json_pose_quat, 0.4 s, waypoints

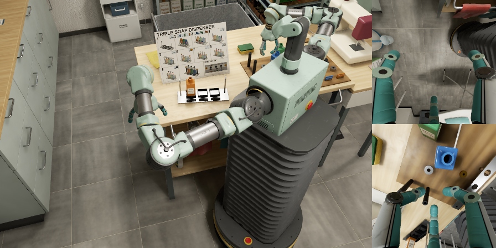R 396 -441 161, 0 0 -100, -86 52 0, 42, tips 0 -29 147, 25 14 146, -25 15 147. L 319 465 316, 0 0 -100, 0 -100 0, 142, tips 0 82 147, 71 -41 147, -71 -41 147. Base. Camera -417 913 1231, 51 -44 -74, -69 -72 -4
{"right": {"position": [0.396, -0.441, 0.161], "rotation": [0.001, -0.491, 0.871, 0.000], "gripper": 0.042, "thumb": [0.000, -0.029, 0.147], "index": [0.025, 0.014, 0.146], "middle": [-0.025, 0.015, 0.147]}, "left": {"position": [0.319, 0.465, 0.316], "rotation": [0.000, -1.000, -0.001, 0.001], "gripper": 0.142, "thumb": [0.000, 0.082, 0.147], "index": [0.071, -0.041, 0.147], "middle": [-0.071, -0.041, 0.147]}, "base": [0.000, 0.000, 0.000]}

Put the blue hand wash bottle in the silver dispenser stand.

{"right": {"position": [0.367, -0.517, 0.160], "rotation": [-0.001, -0.491, 0.871, -0.002], "index": [0.025, 0.015, 0.146]}}
